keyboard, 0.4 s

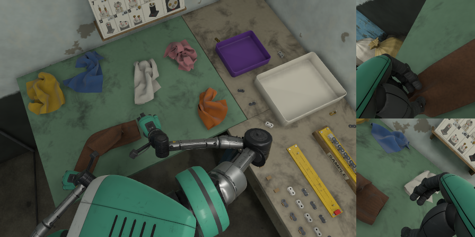R -140 1088 416, -11 97 23, -42 -26 87, 45, tips 15 17 124, 24 77 125, 7 77 125, -10 41 66, -22 39 60. L -432 1205 223, -2 100 0, 98 2 -21, 14, tips 16 -36 122, 21 -63 124, 4 -67 124, -13 -63 122, -28 -65 109. Base. Camera 2042, 0 92 39, 100 0 0

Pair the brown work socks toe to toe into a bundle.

L> x14 thumb 3 -27 -11 index 0 15 -4 middle 0 10 -3 ring 0 3 0 little 0 2 0
